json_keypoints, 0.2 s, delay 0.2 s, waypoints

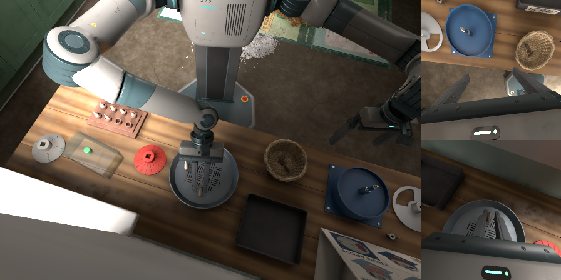R 667 -46 51, 61 -1 -79, -1 -100 0, 21. L 521 433 158, 0 0 -100, 0 -100 0, 128. Base. Camera 847 -25 851, -40 1 -91, -4 100 2
{"right": {"points": [593.5, -45.6, 145.6, 667.3, -25.6, 50.8, 666.8, -67.0, 50.7]}, "left": {"points": [520.9, 433.2, 278.3, 520.7, 358.9, 158.4, 520.6, 506.9, 158.2]}, "base": [0.0, 0.0, 0.000]}

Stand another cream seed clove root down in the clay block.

{"right": {"points": [594.5, -48.2, 145.9, 667.9, -28.3, 50.8, 667.3, -69.7, 50.7]}, "left": {"points": [520.8, 433.0, 278.3, 520.7, 358.9, 158.3, 520.7, 506.9, 158.2]}, "base": [0.2, 0.7, -0.001]}
